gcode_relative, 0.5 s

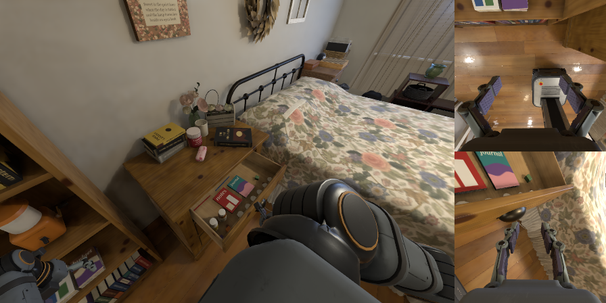R 190 -465 140, 34 -72 -60, -45 -69 57, 44. L 531 216 188, 0 0 -100, 0 -100 0, 106. Head -49 43. Camera 106 -63 856, 48 -55 -68, -75 -66 0

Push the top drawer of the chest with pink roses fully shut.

T1 G91 G1 X17.9 Y46.3 Z-71.3 A-0.2 B5.7 C17.9 S44.1
T2 G91 G1 X0.0 Y0.3 Z-0.1
